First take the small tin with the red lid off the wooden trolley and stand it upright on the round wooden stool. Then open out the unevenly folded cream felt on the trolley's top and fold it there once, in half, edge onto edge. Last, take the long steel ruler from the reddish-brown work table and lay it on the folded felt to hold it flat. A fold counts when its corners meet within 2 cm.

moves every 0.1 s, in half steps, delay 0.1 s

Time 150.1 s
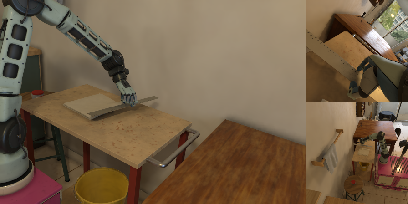C523 R483618513500600500575500434020t514516592i514560592m505538553r492536548l482535543e389514480

hold
R485498503
R471498507
R460496510
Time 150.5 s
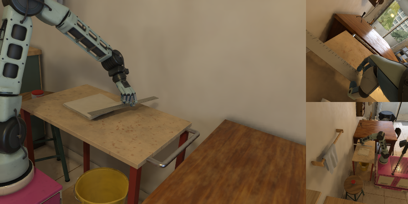C523 R482618513500600500575500434020t514516592i514560592m505538553r492536548l482535543e389514479

R453494512
R446496514
R444498513
R444496513502502501500
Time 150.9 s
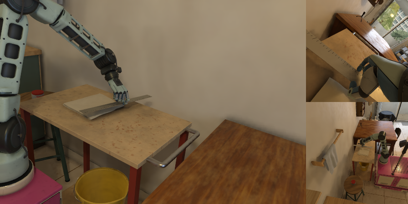C523 R474618516500600500575500434020t514516592i514560592m505538553r492536548l482535543e385512476

R443496514
R443496514
R444496516
R443496514
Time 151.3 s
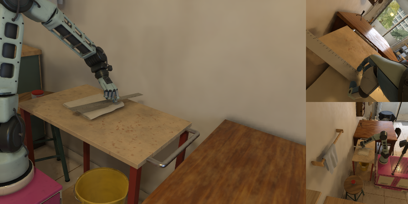C523 R461618520500600500574500433020t514516592i514560592m505538553r492536548l482535543e382511471

R443496514
R444498513t500512496r500501499l500500499
R447500513
R457506511
